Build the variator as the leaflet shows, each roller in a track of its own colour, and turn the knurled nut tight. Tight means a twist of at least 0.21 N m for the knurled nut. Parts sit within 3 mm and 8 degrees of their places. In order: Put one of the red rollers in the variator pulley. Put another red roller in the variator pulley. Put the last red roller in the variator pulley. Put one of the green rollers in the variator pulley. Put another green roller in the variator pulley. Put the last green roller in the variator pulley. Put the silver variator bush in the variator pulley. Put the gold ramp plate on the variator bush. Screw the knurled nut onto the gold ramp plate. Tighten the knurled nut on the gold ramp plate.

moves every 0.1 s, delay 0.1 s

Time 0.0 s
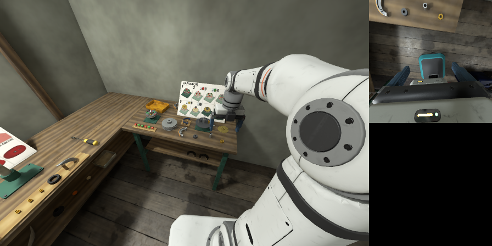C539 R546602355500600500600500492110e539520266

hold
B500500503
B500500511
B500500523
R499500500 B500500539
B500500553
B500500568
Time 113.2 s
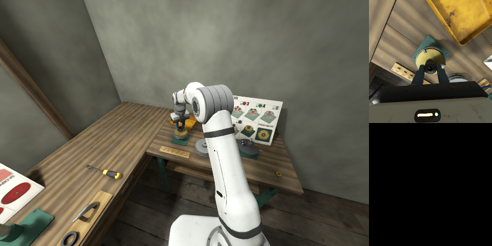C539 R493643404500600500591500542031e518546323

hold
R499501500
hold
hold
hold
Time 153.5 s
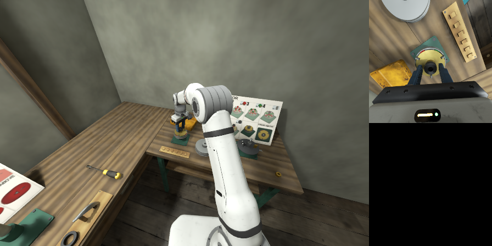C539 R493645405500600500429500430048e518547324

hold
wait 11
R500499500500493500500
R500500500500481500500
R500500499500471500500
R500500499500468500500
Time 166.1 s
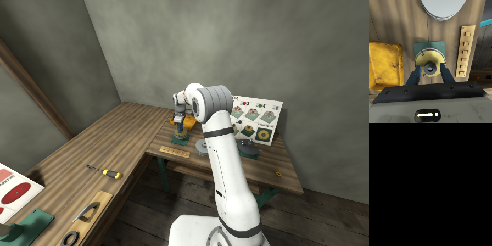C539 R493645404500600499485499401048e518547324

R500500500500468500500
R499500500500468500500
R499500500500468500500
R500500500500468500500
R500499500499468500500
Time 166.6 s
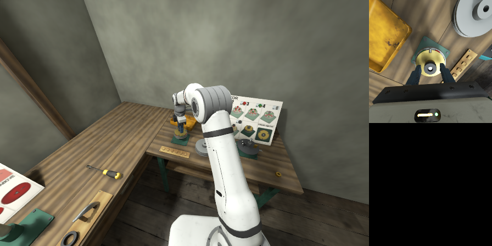C539 R493645404500600499541499409048e518547324

R500499500499468500500
R500500500500468500500
R501500500500467500500
R500500500500467500500
R500500500500468500500
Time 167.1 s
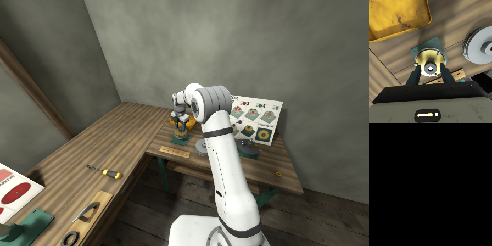C539 R493645404501600499585499447048e518548324

R500500500500468500500
R501499500500468500500
R501500501500468500500
R500500500500468500500
R500500500500468500500
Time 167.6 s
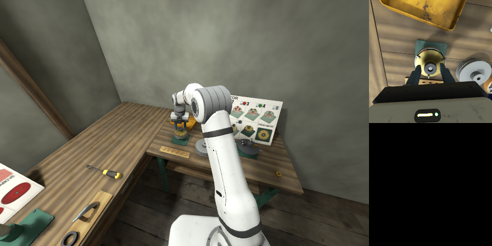C539 R493645404501600500600499502048e518547324

R500499500500467500500
R500499500500467500500
R500500500500468500500
R500500499500468500500
R500500499500475500500
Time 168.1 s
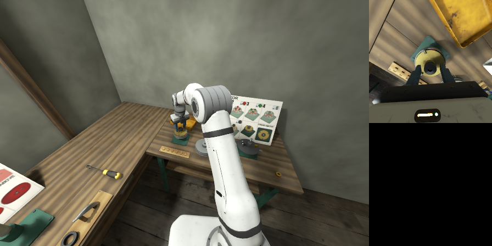C539 R493645404501600500582499557048e518547324

R500499500500487500500
hold
hold
R500500499
hold
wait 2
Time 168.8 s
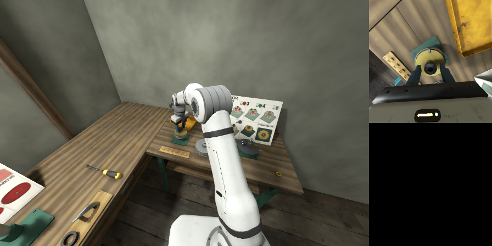C539 R493645404501600500571499570048e518547324

R500500500500500500495
hold
R500500500500500500495
R500499500500500500495
hold
R500500500500500500495
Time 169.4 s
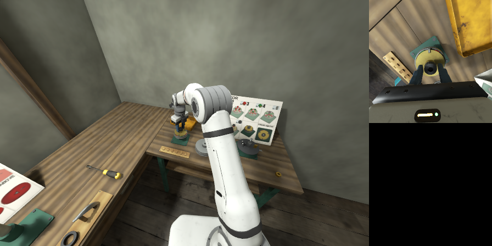C539 R493645404501600500571499570038e518547324

hold
R500500499500500500495
hold
hold
R500499500500500500495
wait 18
R500499500500509500500
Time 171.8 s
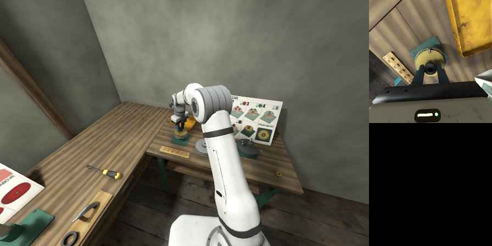C539 R493645404501600500571499570031e518547324

R500499500500525500500
R500499500500537500500
R500499500500541500500
R500499500500541500500
R500499500500542500500
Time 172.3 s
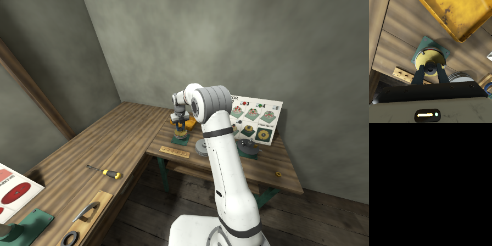C539 R493645404501600500598499518031e518547324

R500499500500542500500
R500499499500542500500
R500499499500542500500
R500499499500542500500
R500499499500542500500
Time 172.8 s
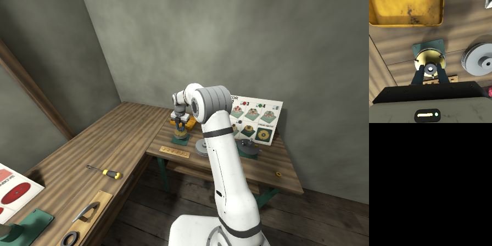C539 R493645404500600499584499446031e518548324

R500499499500541500500
R500499499500541500500
R500499499500542500500
R500499500500542500500
R500499500500542500500
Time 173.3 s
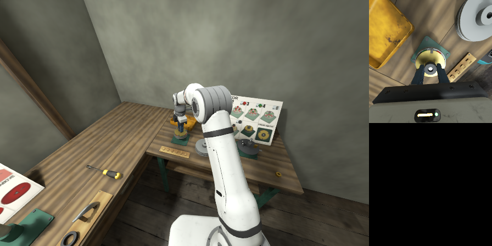C539 R493645404500600499525499403031e518548324

R500499500500542500500
R500499500500542500500
R500499500500542500500
R500499500500541500500
R500499500500541500500
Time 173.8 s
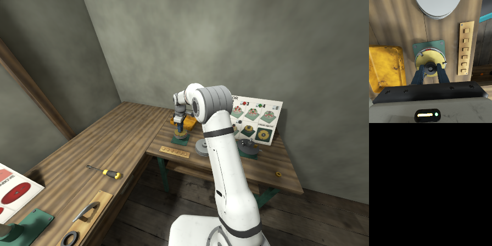C539 R493645405499600500453499412031e518547324

R500499500500533500500
R500499500500517500500
R500499500500505500500
hold
hold
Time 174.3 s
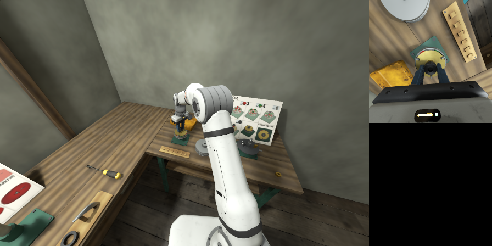C539 R493645405499600500428499430031e518547324

R500499500500500500517
hold
hold
hold
hold
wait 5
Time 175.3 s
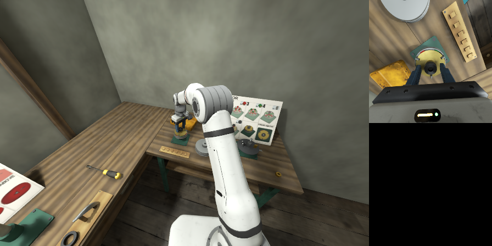C539 R493645405499600500428499430048e518547324

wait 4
R500500500500500500495
hold
hold
hold
R500500499500500500495
hold
R500499500500500500495
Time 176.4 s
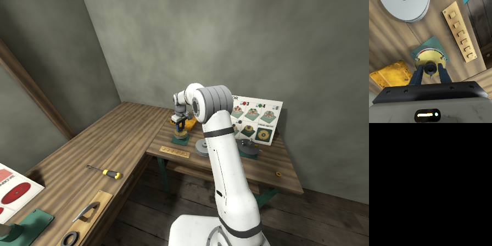C539 R493645405499600500428499430038e518547324

hold
R500500500500500500495
hold
R500500500500500500495
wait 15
R500500500500500500517
hold
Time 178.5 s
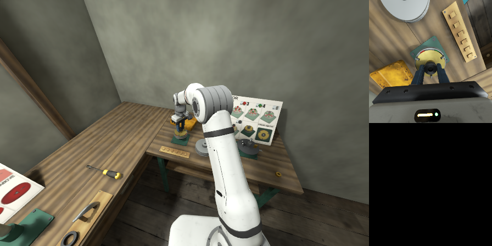C539 R493645405499600500428499430031e518547324

hold
hold
hold
hold
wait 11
R500500500500493500500
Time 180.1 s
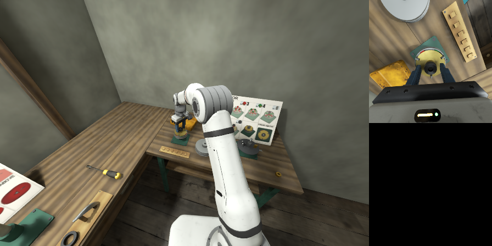C539 R493645405499600500428499430048e518547324

R500500500500481500500
R500499500500471500500
R500499499500468500500
R500500499501468501500
R500500500501468501500
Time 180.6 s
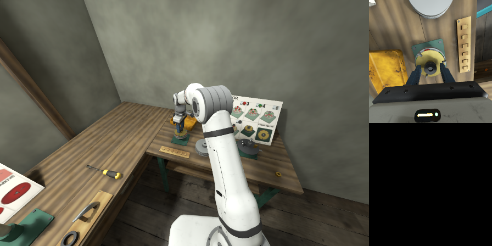C539 R493645405499600500467499405048e518547324

R500500500500467500500
R500500500500467500500
R500500500500468500500
R501499500500468500500
R500499500500468500500
